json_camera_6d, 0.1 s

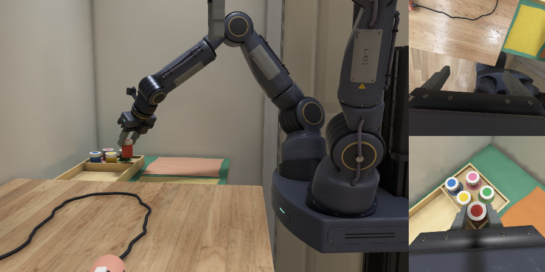R -255 18 1382, -45 70 56, 69 -13 72, 37. L 22 -198 805, 0 98 18, -5 -18 98, 110. Base. Camera 362, 0 -98 -17
{"right": {"position": [-0.255, 0.018, 1.382], "rotation": [-0.572, -0.703, 0.423, 0.687, -0.129, 0.715], "gripper": 0.037}, "left": {"position": [0.022, -0.198, 0.805], "rotation": [-0.999, 0.009, -0.053, -0.054, -0.175, 0.983], "gripper": 0.110}, "base": [0.000, 0.000, 0.000]}

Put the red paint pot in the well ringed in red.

{"right": {"position": [-0.255, 0.031, 1.384], "rotation": [-0.574, -0.701, 0.424, 0.686, -0.129, 0.716], "gripper": 0.031}, "left": {"position": [0.021, -0.198, 0.805], "rotation": [-0.999, 0.009, -0.053, -0.054, -0.175, 0.983], "gripper": 0.110}, "base": [0.000, 0.000, 0.000]}
